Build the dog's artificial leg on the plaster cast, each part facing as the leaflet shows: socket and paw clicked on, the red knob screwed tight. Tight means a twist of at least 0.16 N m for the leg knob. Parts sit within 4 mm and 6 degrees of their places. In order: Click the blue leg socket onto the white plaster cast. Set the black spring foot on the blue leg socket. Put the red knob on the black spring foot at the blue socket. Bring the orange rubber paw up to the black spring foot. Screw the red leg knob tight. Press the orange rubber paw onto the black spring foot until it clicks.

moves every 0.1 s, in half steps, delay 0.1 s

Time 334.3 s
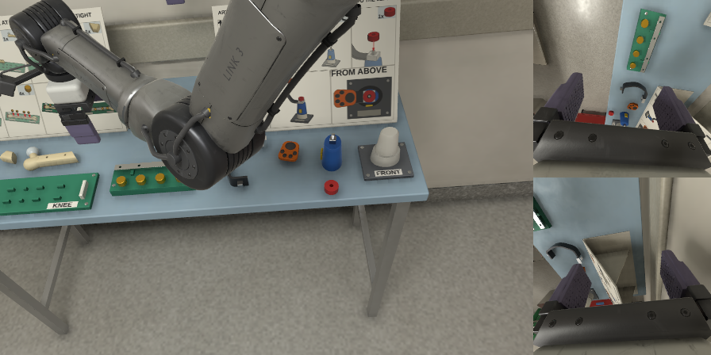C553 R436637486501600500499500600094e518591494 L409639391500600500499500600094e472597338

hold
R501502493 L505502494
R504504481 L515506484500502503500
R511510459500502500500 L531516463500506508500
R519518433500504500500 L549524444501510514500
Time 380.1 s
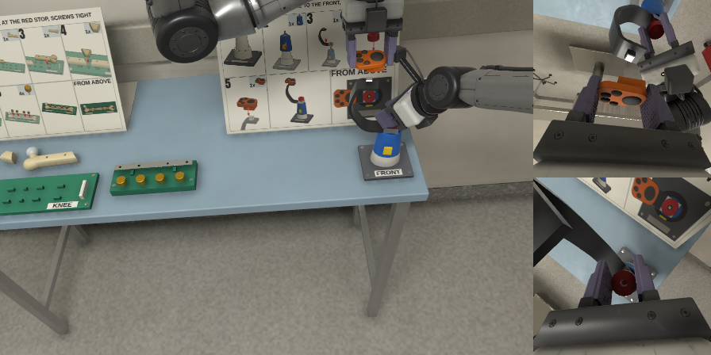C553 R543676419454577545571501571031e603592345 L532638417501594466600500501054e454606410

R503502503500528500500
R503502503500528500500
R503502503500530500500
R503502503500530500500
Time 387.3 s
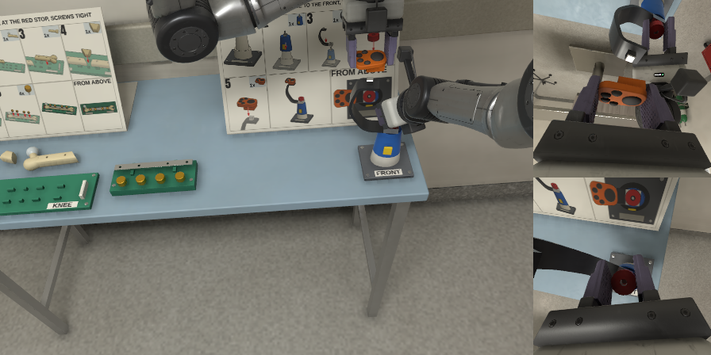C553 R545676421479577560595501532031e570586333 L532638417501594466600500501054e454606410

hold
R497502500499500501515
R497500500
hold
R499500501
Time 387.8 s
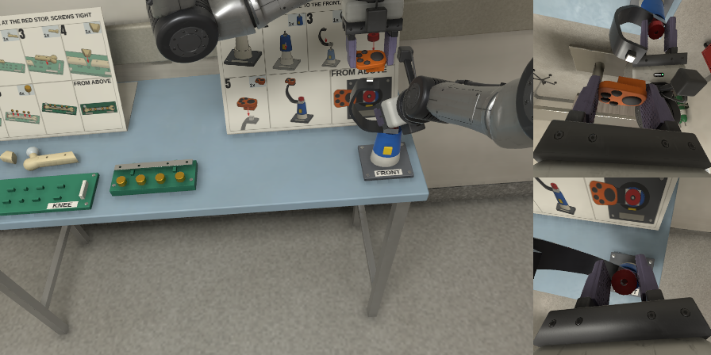C553 R545676421479577560595501532041e569586333 L532638417501594466600500501054e454606410

hold
hold
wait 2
R499498499500484500508
R496498499501464499500
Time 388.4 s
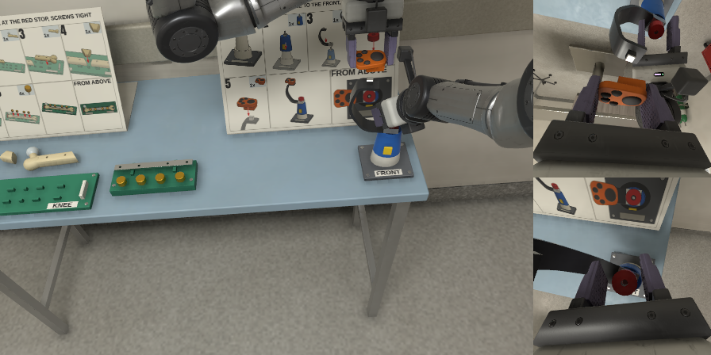C553 R545676421479577560595502532046e570586333 L532638417501594466600499501054e454606410

R496498499503440500500
R490500496501422501500e690532578
R491500492500410500500
R491500489499408501500
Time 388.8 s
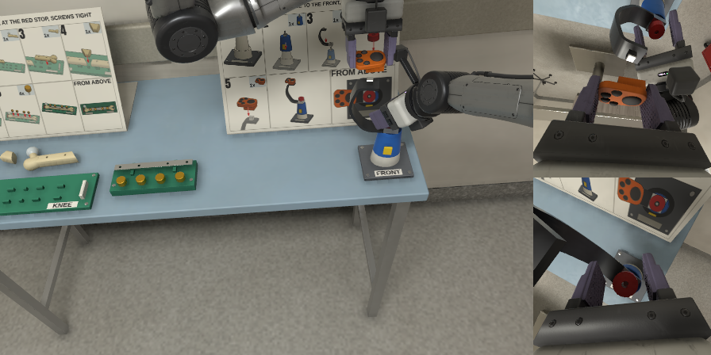C553 R543676420458577549576501565054e596591341 L532638416501594466600499501054e454606410

R497502486499406501500
R502504486499410499460e616496684
R507502487499428499460
R502500489497448500460
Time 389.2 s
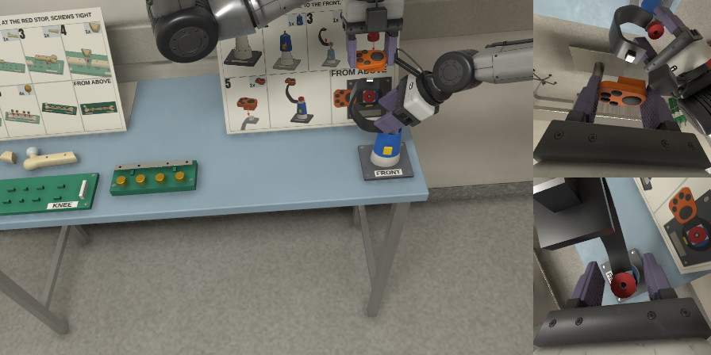C553 R542676417438577514523500597054e627593375 L532638417501594467600499501054e454606410

R501500493499472501500
hold
R498500496500498500460
R500500500500500500464
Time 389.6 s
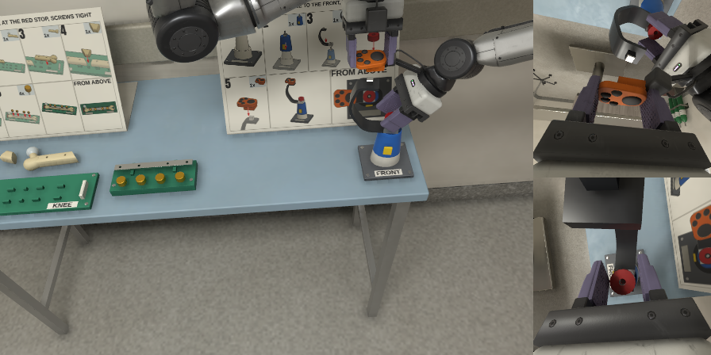C553 R542676415436577499499501600036e632592388 L532638417501594466600499501054e454606410

hold
hold
R500500503500506500500
R500500503500512500500
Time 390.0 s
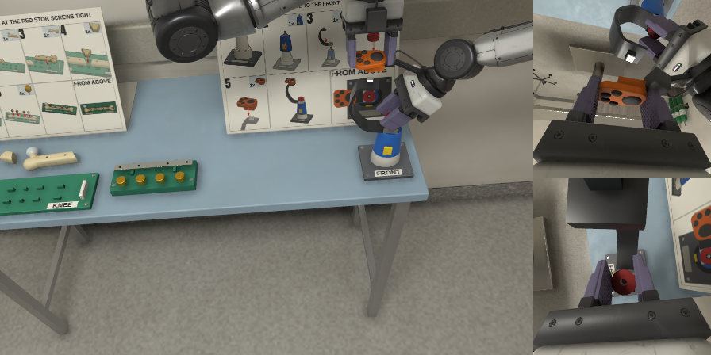C553 R542676415436577499499501600030e632592388 L532638417501594466600500501054e454606410

R499500504500520500500
R500500506500526500500
R499500507500530500500
R499500507500530500500
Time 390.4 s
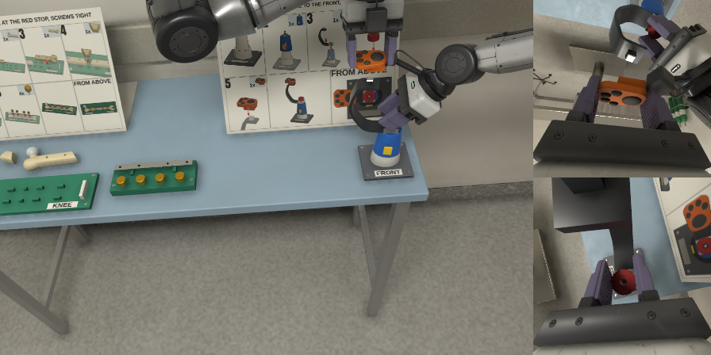C553 R542676416437577508514501599030e631592382 L532638416501594466600499501054e454606410

R500500506500530500500
R500500506500530500500
R500500506500530500500
R500500506500530500500
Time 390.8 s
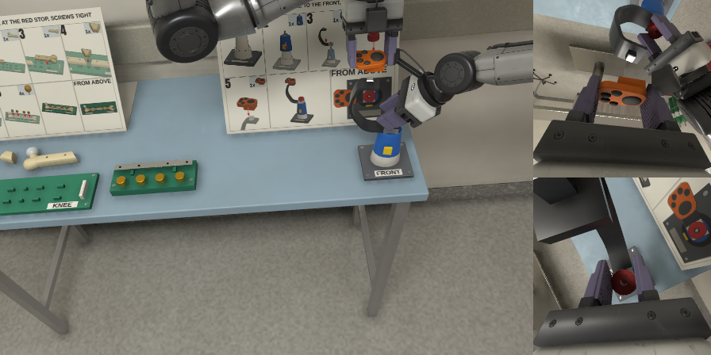C553 R542676417440577522535501594030e625593369 L532638416501594466600499501054e454606410

R500500506500528500500
R500500506500528500500
R500500506500530500500
R500500506500530500500
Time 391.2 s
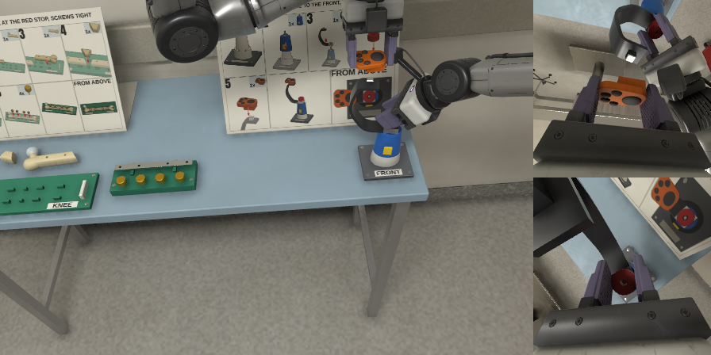C553 R543676418446577534553501585030e617593357 L532638416501594466600500501054e454606410

R500500506499530501500
R500500506499528501500
R500500506500530500500
R500500506499530501500
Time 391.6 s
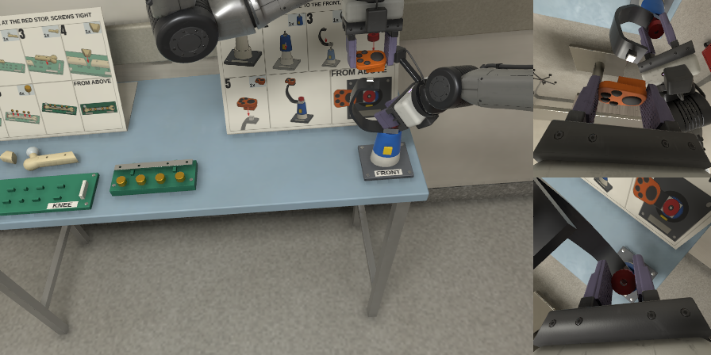C553 R543676419454577544570501572030e605592346 L532638416501594466600500501054e454606410

R500500506499530501500
R502500504499528501500
R500502503499522501500
R500502503499516501500
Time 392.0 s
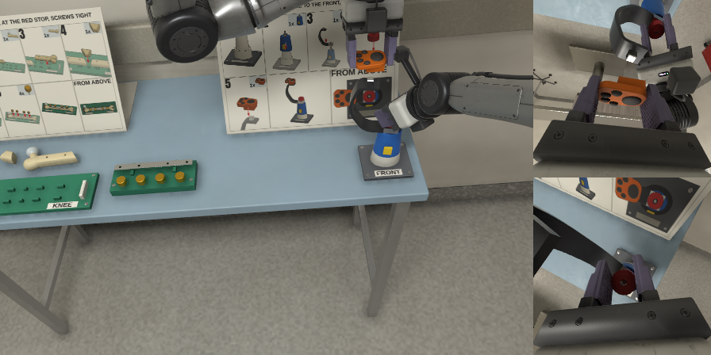C553 R544676420464577553583501556030e591590338 L532638416501594466600500501054e454606410

R497502503499508501500
R497502503499504501500
hold
hold
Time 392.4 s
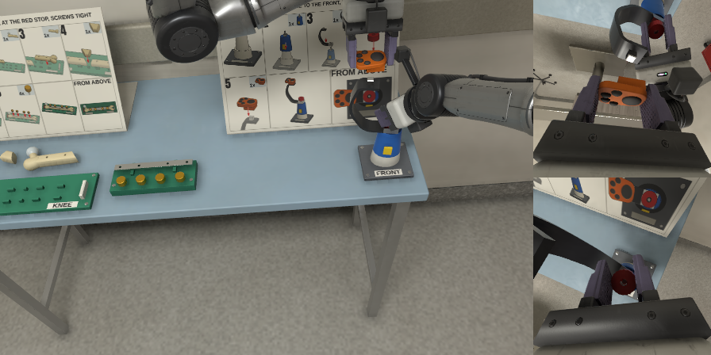C553 R544676420467577555586501551030e586589336 L532638416501594466600499501054e454606410

R499502501499506501500
R500502503499512501500
R500502503499520501500
R501502501499524501500
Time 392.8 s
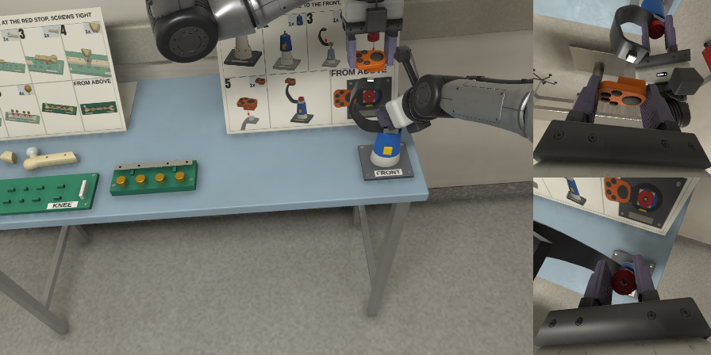C553 R544676420471577557589501546030e582588335 L532638417501594466600500501054e454606410

R500502503499522501500
R500502503499516501500
R499502501499510501500
hold
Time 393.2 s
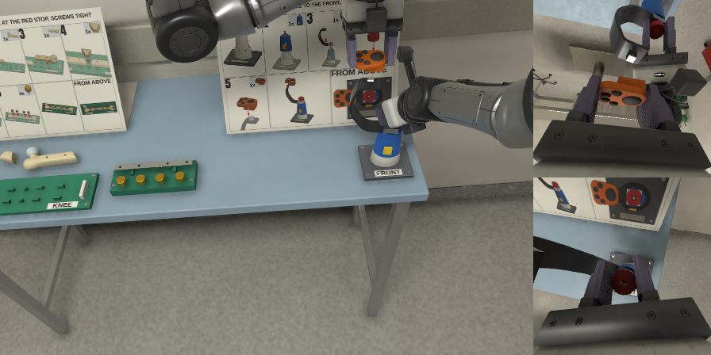C553 R545676421479577560595500532030e571586333 L532638417501594466600500501054e454606410

hold
R497500500499498501516
hold
hold
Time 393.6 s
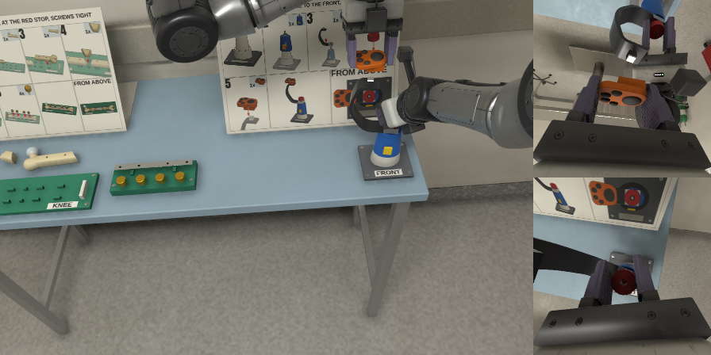C553 R545676421479577560595500532032e570586333 L532638417501594466600499501054e454606410

hold
hold
R497498500500484500508
R496498499501466501500
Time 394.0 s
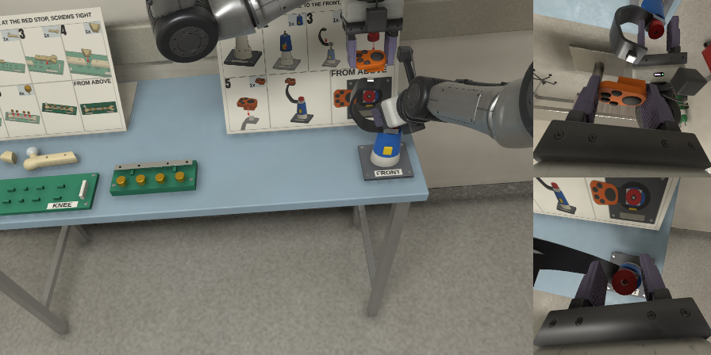C553 R544676421478577560595501533051e570586333 L532638417501594466600500501054e454606410

R497498500501440501500
R491500497500420500500e691532582
R491500495500410500500
R490502488500408500500
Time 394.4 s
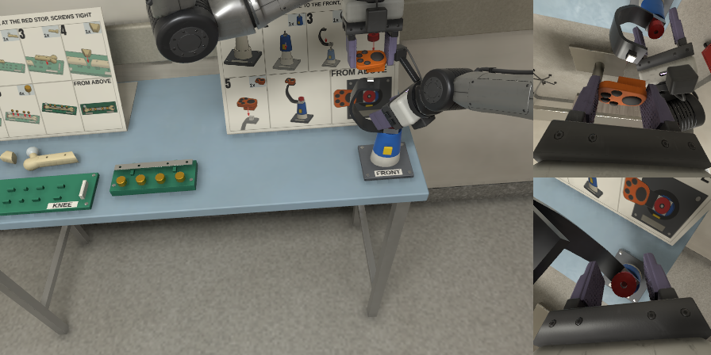C553 R543676420455577545571501570054e597591342 L532638417501594466600499501054e454606410

R495502485500406500500
R501502484499410501460
R505502488497428500460e572490654
R507500490497450500460
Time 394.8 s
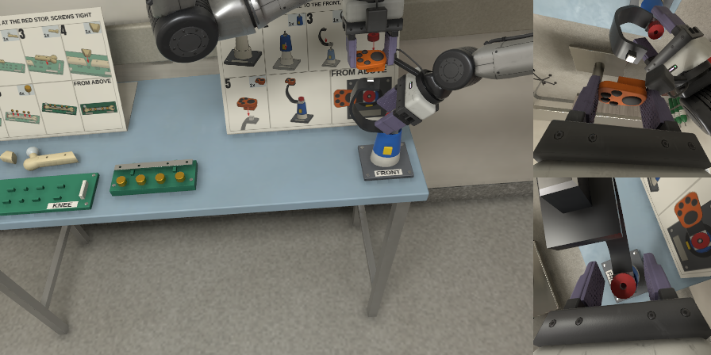C553 R542676416437577510516500599054e628593376 L532638417501594467600499501054e454606410

R501500490499472501500
R501500499500488500500
hold
hold
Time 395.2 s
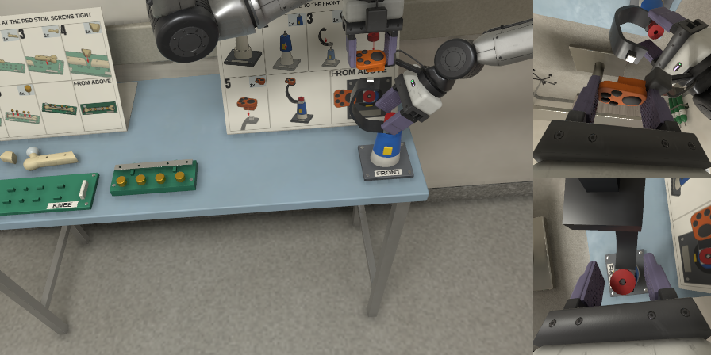C553 R542676415436577498499501600054e633591390 L532638417501594466600499501054e454606410

hold
R500500500500500500460
R500500500500500500464
hold
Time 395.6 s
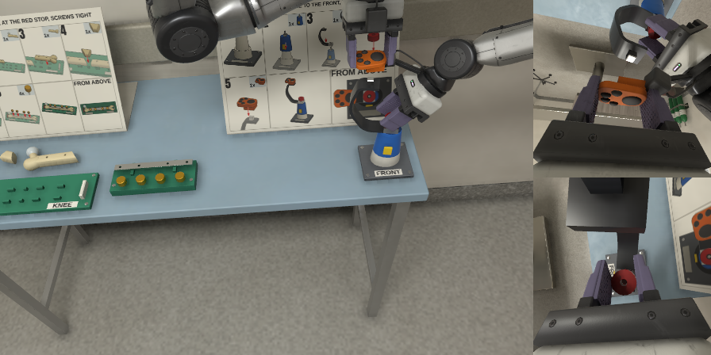C553 R542676415436577498498501600031e633592390 L532638417501594466600499501054e454606410

hold
R500500503500506500500
R499500504500514500500
R499500504500522500500
R497500506500526500500
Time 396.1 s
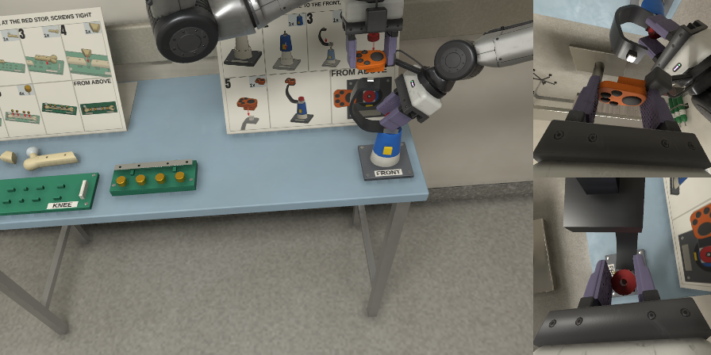C553 R542676415436577501503501600031e632592388 L532638416501594466600499501054e454606410

R497500506500528500500
R499500504500530500500
R499500504500530500500
R499502504500530500500
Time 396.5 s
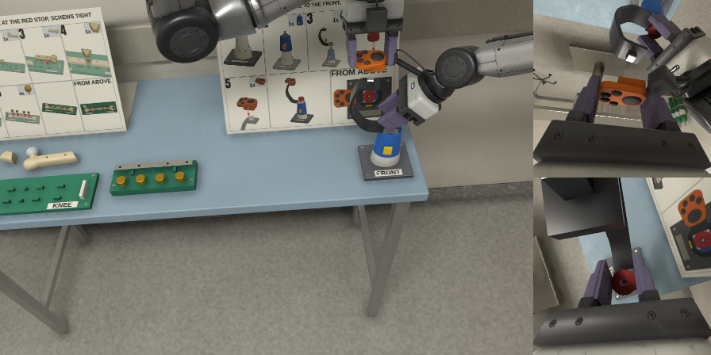C553 R542676416438577513522501597031e629592377 L532638417501594466600499501054e454606410

R500502506500530500500
R500502506500530500500
R500502506500528500500
R500502506500528500500
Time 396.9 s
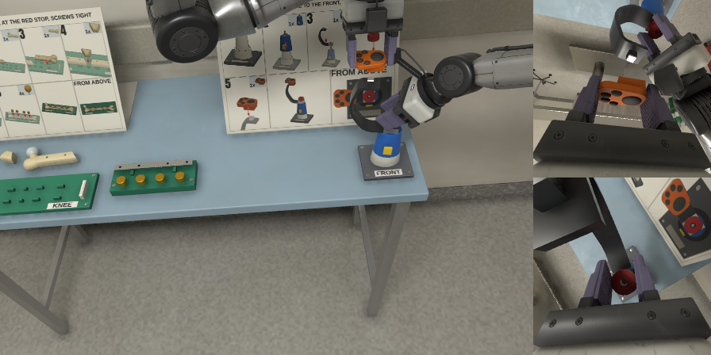C553 R542676417442577526542501591031e622593364 L532638416501594466600499501054e454606410

R500502506500530500500
R500502506500530500500
R502502504500530500500
R502502504500530500500
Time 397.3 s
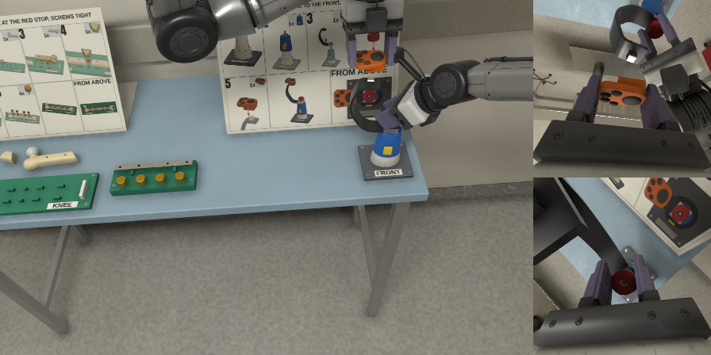C553 R543676418448577538560501580031e612592352 L532638416501594466600500501054e454606410

R502502504500530500500
R502502504500528500500
R503502506500528500500
R503502506500528500500
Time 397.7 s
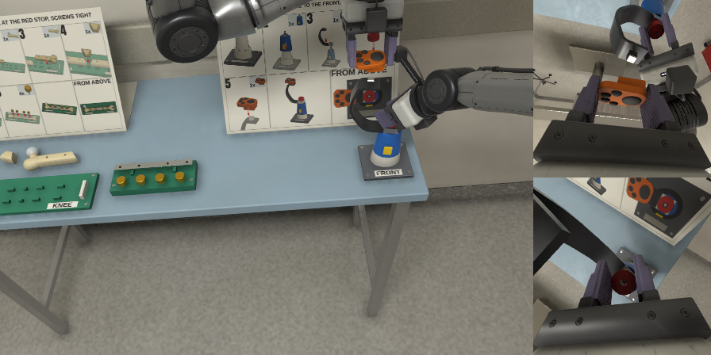C553 R543676419457577548575501566031e600591342 L532638417501594466600500501054e454606410

R502502504500524500500
R500500503500518500500
R500500503500510500500
hold
